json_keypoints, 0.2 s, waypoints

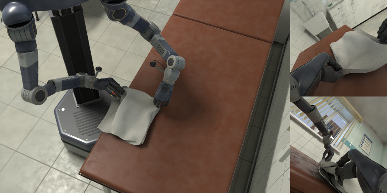R 280 149 753, 68 61 -40, 30 27 91, 0, tips 17 37 126, 23 53 126, 6 52 126, -13 47 122, -28 49 109. L 405 299 747, -10 -11 -99, -73 68 0, 2, tips 15 -37 126, 22 -52 126, 4 -55 128, -13 -47 122, -28 -49 109. Camera 1214 -85 2073, -53 21 -82, 36 93 0
{"right": {"points": [198.0, 75.8, 801.9, 276.7, 146.3, 744.2, 282.7, 151.8, 762.5], "thumb": [16.5, 37.5, 125.6], "index": [22.7, 52.6, 126.4], "middle": [5.6, 52.4, 126.5], "ring": [-12.8, 46.8, 121.9], "little": [-27.9, 48.6, 109.3]}, "left": {"points": [416.4, 312.0, 866.1, 396.8, 306.5, 747.3, 412.9, 291.6, 747.4], "thumb": [14.5, -36.5, 125.7], "index": [22.0, -52.1, 126.2], "middle": [4.2, -54.8, 128.1], "ring": [-12.9, -46.9, 121.7], "little": [-28.0, -48.5, 109.2]}}

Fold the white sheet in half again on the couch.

{"right": {"points": [191.0, 80.5, 793.6, 267.9, 153.0, 735.8, 273.8, 158.6, 754.1], "thumb": [19.3, 76.1, 105.7], "index": [18.7, 30.8, 116.4], "middle": [4.7, 40.3, 120.4], "ring": [-12.8, 46.7, 121.9]}, "left": {"points": [415.2, 316.9, 859.5, 396.6, 311.5, 740.6, 411.3, 297.9, 740.6], "thumb": [19.3, -75.8, 105.9], "index": [18.5, -29.7, 115.3], "middle": [4.9, -39.6, 119.9], "ring": [-12.9, -46.8, 121.7]}}
